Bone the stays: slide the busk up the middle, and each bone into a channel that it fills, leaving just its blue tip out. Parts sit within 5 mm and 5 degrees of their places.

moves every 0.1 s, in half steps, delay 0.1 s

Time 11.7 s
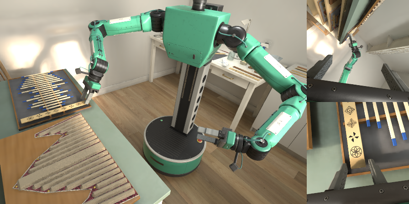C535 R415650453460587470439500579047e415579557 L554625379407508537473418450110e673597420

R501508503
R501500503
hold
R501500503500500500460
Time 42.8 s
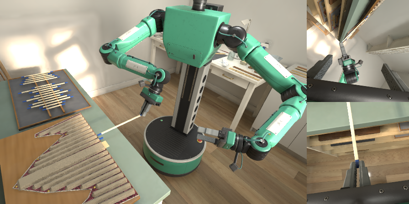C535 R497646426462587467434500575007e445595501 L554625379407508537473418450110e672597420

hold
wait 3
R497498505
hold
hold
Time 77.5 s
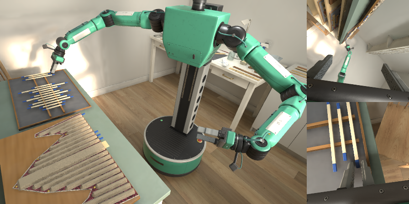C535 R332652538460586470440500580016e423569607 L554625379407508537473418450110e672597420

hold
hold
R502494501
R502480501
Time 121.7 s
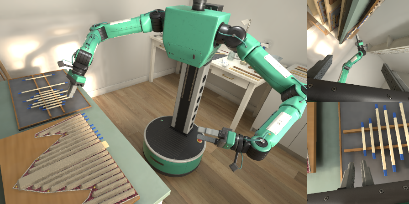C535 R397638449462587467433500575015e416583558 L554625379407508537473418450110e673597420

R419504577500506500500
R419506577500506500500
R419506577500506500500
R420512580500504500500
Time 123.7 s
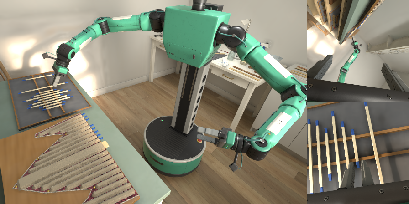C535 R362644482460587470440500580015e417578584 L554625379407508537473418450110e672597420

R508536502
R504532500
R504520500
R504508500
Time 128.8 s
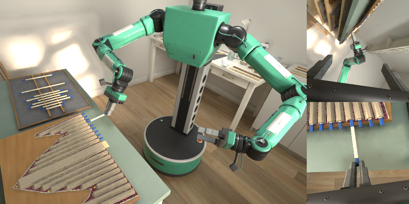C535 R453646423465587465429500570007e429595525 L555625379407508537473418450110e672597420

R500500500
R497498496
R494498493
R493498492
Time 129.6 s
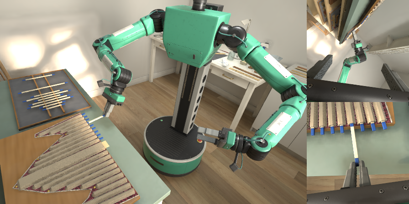C535 R452646421465587465429500570007e429595524 L555625379407508537473418450110e672597420

hold
R483500485
R462500464
R446498446e512488466
R442498440e514484460
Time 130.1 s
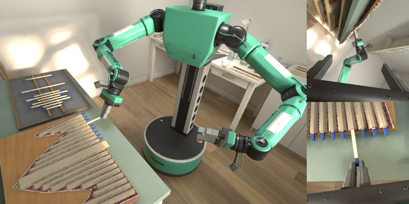C535 R448646417465587465429500570007e430595522 L555625379407508537473418450110e673597420

R455496454e513488468
R475498477
R489498490
hold
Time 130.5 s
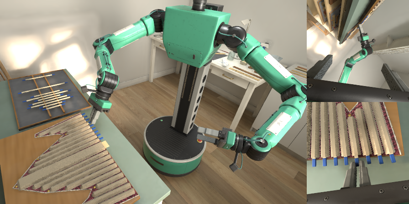C535 R438646407465587465429500570007e432592516 L554625379407508537473418450110e673597420

hold
hold
R501498503499500502514
R501498503499500502509
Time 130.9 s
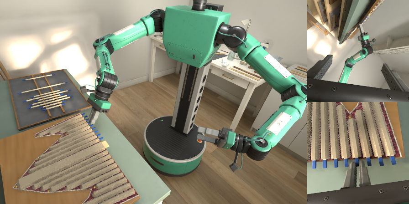C535 R438646406465587465429500570008e432592516 L555625379407508537473418450110e673597420

hold
hold
R502488505
R507468512
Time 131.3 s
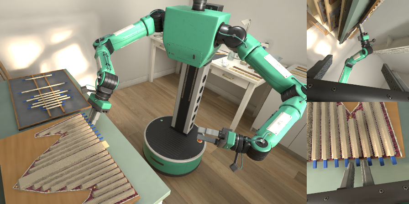C535 R438646406464587465429499570016e432592516 L555625379407508537473418450110e673597420

R493460528
R464468552
R444482571501502498500e462488566
R437490583501504498500e461488577
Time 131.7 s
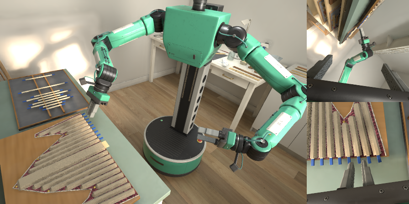C535 R434639414464586465429499571016e428590521 L555625379407508537473418450110e673597420

R434496584e466490581
R430500582500502500500e470490583
R430500582500504500500e474490583
R432498583e479488583
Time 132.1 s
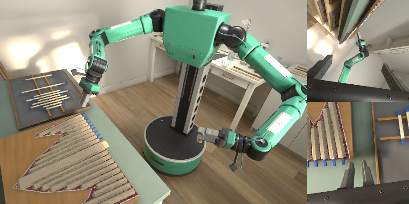C535 R421639429464587465430500572016e420588540 L555625379407508537473418450110e673597420

R432496583500502500500e483484583
R431496585500504500500
R431496585
R437496583500502500500
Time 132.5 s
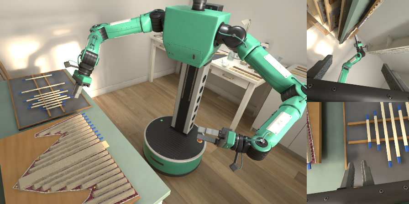C535 R404638450463587466433500574016e416584559 L554625379407508537473418450110e673597420

R437496587500504500500
R434496588
R433498586500502500500e502472570
R434498584500504500500
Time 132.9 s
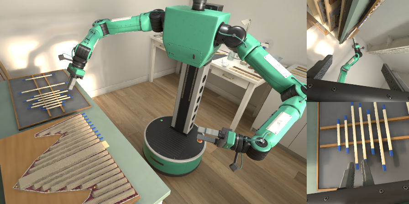C535 R390638468462587467434500575016e416580577 L554625379407508537473418450110e672597420

R432496583
R432494583500502500500
R432496583500502500500
R432500583500504500500
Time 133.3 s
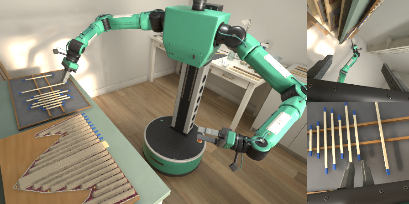C535 R377638484462587468435500576016e418575592 L554625379407508537473418450110e672597420

R429502584
R432502583500502500500
R433502581500504500500
R436506580
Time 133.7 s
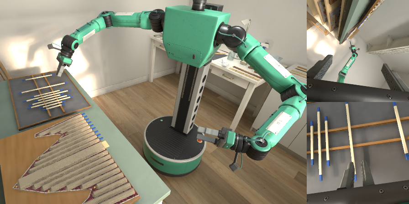C535 R359638504461587469437500578016e421571602 L554625379407508537473418450110e672597420

R436512580500504500500
R433520581
R442526572
R455524558499502502500
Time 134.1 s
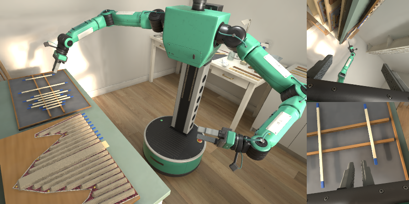C535 R345642521461587469439500579016e423569607 L554625379407508537473418450110e672597420

R473516538
R491504518
hold
hold
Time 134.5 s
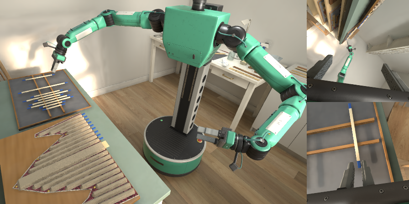C535 R340645528460586469439500580016e424569608 L554625379407508537473418450110e672597420

hold
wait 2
R504498497
hold
hold
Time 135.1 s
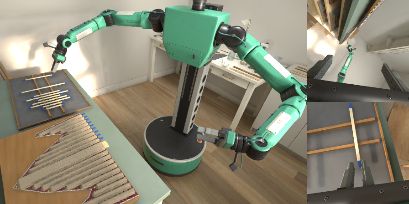C535 R340645527460586470439500580016e424569608 L554625379407508537473418450110e672597420

hold
R503508504e496498494
R501520507
R499526506
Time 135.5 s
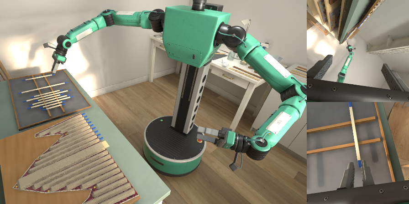C535 R340647528460587470439500580016e423569608 L554625379407508537473418450110e672597420

R501528503
R501520503
R503508504
hold
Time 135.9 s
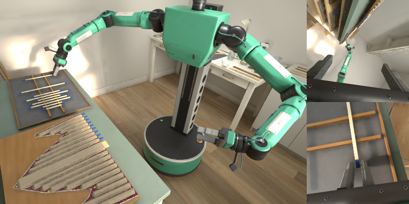C535 R340652528460586470439500580016e423570607 L554625379407508537473418450110e672597420

hold
R502496501500500500484
hold
hold
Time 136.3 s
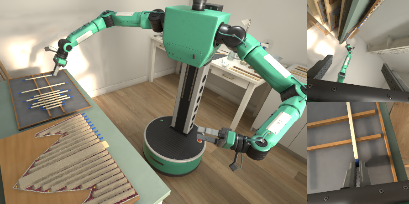C535 R340652528460587470439500580007e423570607 L554625379407508537473418450110e672597420

R502498501
R502494501
R502478501
R502456501
R502432501
R504420502
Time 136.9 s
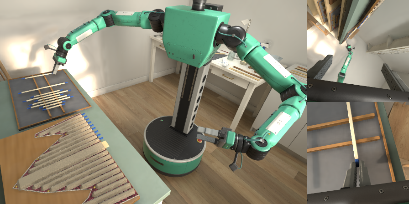C535 R340648528460587470440500580007e423569608 L554625379407508537473418450110e672597420

R504444500
hold
hold
hold
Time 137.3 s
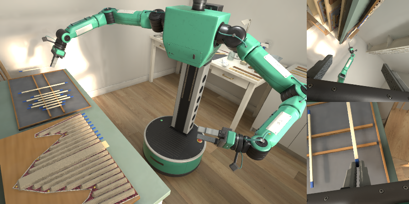C535 R340637528460586470440500580007e424566611 L554625379407508537473418450110e672597420

hold
hold
B501504502
B502514507
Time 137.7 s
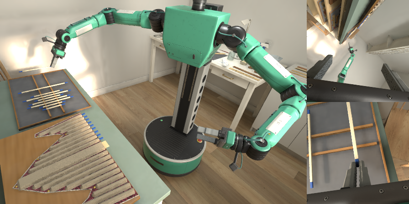C535 R340637528460587469439500580007e424566611 L554625379407508537473418450110e672597420

B505528514
B507541521
B508551526
B509557529
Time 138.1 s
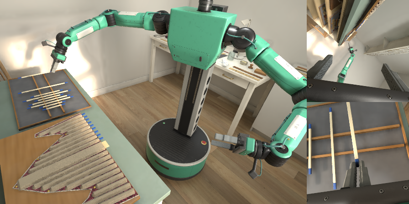C535 R351638507462587467435500576007e429566597 L572625368406508532475418449110e685598416

B509558529
R500498504 B508552526
B507544523
B506532517
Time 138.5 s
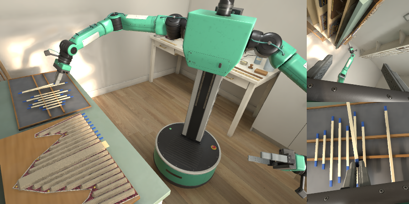C535 R372637471464587465430500571007e443566567 L605625351403508524480418447110e713597408

B503518510
hold
hold
hold
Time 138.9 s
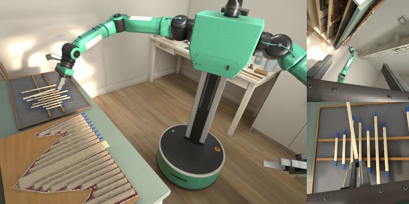C535 R378637462465587464428500569007e448566556 L613625348403508522481418446110e724597407

hold
hold
hold
hold
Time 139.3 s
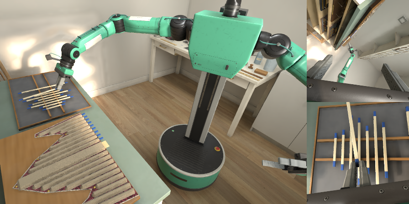C535 R378637462465587464428500569007e448566556 L613625348403508522481418446110e723597407

hold
hold
hold
R516496491
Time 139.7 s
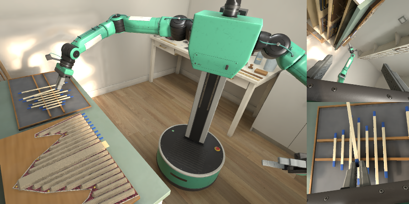C535 R378637462465587464428500569007e448566556 L613625348403508522481418446110e723597407

R531498480500502500500
R555498465
R576498453500502500500
R588498449500504500500
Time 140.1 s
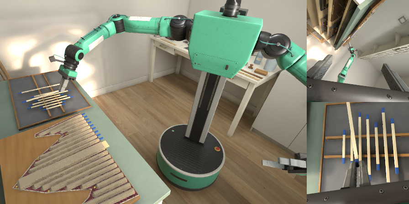C535 R387637456465587464429500570007e448566556 L613625348403508522481418446110e723597407

R593500449500504500500
R594500448500504500500
R595500446500504500500
R595500446500504500500
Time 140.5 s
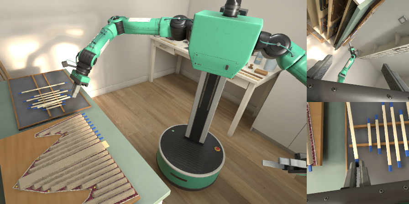C535 R404638446464587465431500572007e447568553 L613625348403508522481418446110e723597407

R592500447e492518456
R590500446500504500500
R592498444
R592500444500504500500
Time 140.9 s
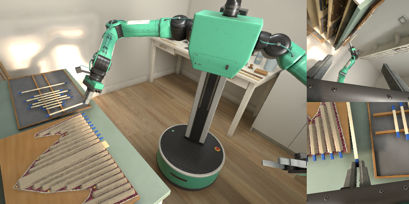C535 R427638432462586467433500574007e446572544 L613625348403508522481418446110e723597407

R588502446500504500500
R587502448500504500500
R588500449e503528425
R588498449498504499500e505524421
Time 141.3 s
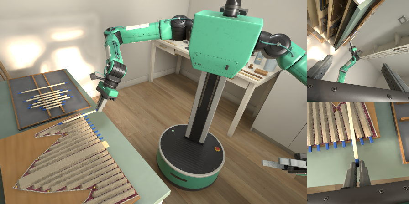C535 R446639420462587468435500576007e445580530 L613625348403508522481418446110e723597407

R592496451
R592500451500504500500
R592504451500504500500
R589504447500504500500e527526404
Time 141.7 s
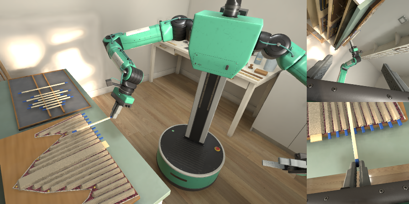C535 R466639409461586469438500578007e448586513 L613625348403508522481418446110e723597407

R589500444500504500500
R589498444500504500500
R591502448
R593502449500504500500
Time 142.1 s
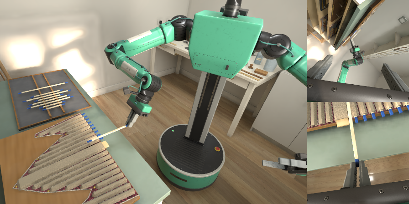C535 R485639397460587470440500580007e454592493 L613625348403508522481418446110e723597407

R594502448e556518407
R594502448500504500500e559512410
R591500448e562512416
R579496455498502499500e558510429
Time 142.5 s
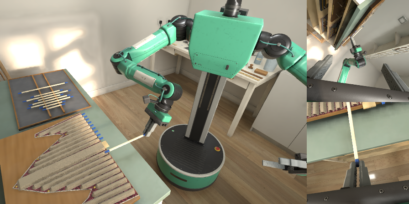C535 R505640385459587472442499582007e466596474 L613625348403508522481418446110e723597407

R559496463498502499500e549506446
R531508480e530506470
R508520496
R496524502
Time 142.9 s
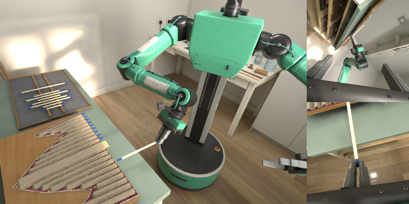C535 R516641378459587472443500582007e476598462 L613625348403508522481418446110e723597407

R496518502
R499510502
hold
hold
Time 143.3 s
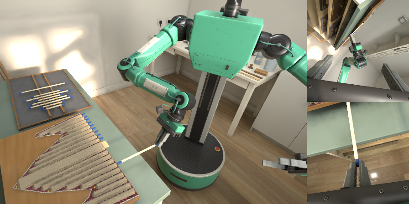C535 R516645378459587472443500582007e476600463 L613625348403508522481418446110e723597407

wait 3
R498500503
R497500505
hold
hold
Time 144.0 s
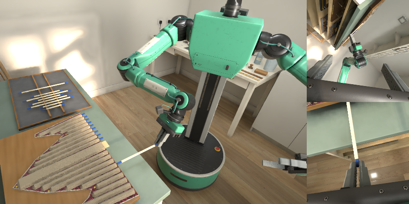C535 R516645378459587472443500582007e476600463 L613625348403508522481418446110e723597407

R499498502
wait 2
R502498501
R498498499
R493500495
R489498495
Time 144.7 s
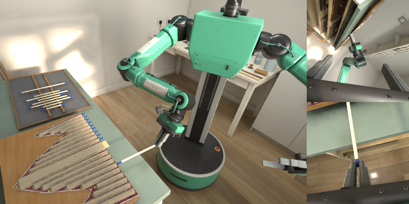C535 R515645378459587472443500582007e476600463 L613625348403508522481418446110e723597407

R487498494
R489496495
hold
hold
